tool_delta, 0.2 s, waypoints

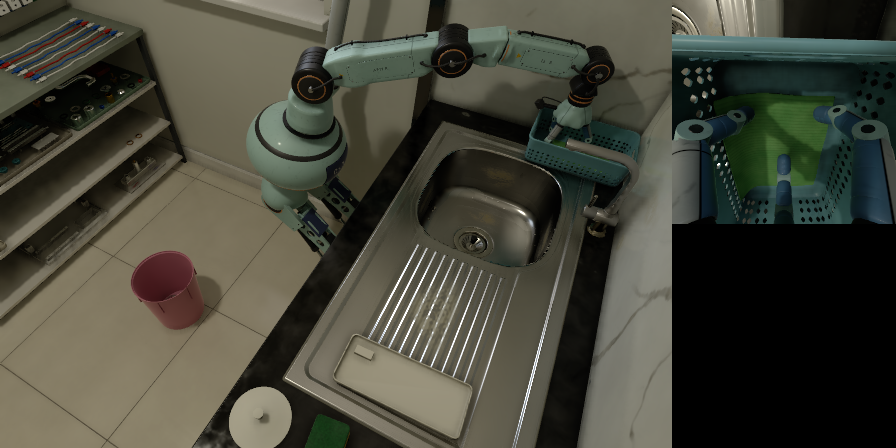R 641 840 994, 2 100 0, 85 -2 53, 76, tips 0 -46 146, 40 23 146, -40 23 146. Base. Camera 1714, -1 77 64, 100 1 0

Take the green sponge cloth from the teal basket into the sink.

R499500502500500500501t500499500i500501500m500500500 B500500500
